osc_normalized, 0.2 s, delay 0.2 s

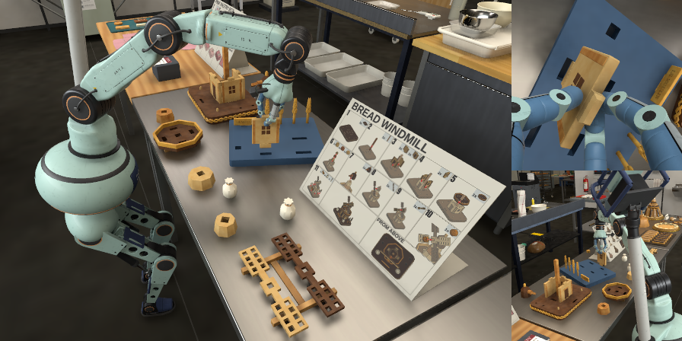R 495 -210 157, -22 26 -94, 18 96 22, 7, tips 0 -22 146, 6 2 147, -6 1 147. Base. Camera 229 -1127 690, 19 77 -61, 97 -24 0

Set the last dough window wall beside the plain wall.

[-0.091, 0.281, 0.134, -0.005, 0.019, -0.365, 1.00, 0.000, 0.000, 0.000, 0.000, 0.000, 0.000, 0.000, 0.000, 0.000, 0.000, 0.000, 0.000]
